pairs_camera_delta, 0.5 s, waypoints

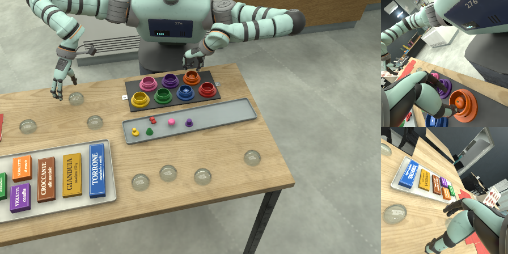R -429 -129 1267, -3 65 76, -44 67 -60, 71, tips 13 -3 105, 18 81 106, 4 81 105. L 5 -234 1456, -3 65 76, 99 10 -4, 21, tips 13 -16 105, 13 -62 105, 6 -37 62. Base. Camera 1822, 3 -65 -76

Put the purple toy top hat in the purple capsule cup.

R: position x=+0 y=+0 z=+0 rotation rx=-0.1 ry=+0.3 rz=+0.4 index index_x=+0 index_y=+0 index_z=+0 middle middle_x=+0 middle_y=+0 middle_z=+0 | L: position x=+0 y=+4 z=-15 rotation rx=-0.1 ry=-0.3 rz=-0.4 grip=-2 thumb thumb_x=+0 thumb_y=-1 thumb_z=+0 index index_x=+0 index_y=+0 index_z=+1 middle middle_x=+0 middle_y=+0 middle_z=+0
